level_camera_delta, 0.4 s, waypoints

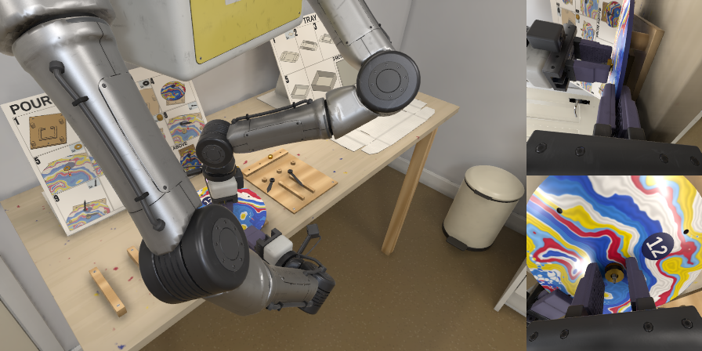R -84 577 598, 0 100 0, -31 0 95, 29. L -21 597 532, -68 0 73, 0 100 0, 4. Base. Camera 624, 1 63 78, 100 -1 0

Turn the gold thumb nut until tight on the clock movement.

R500499500500443500501 L500501500500500500496 B500500500
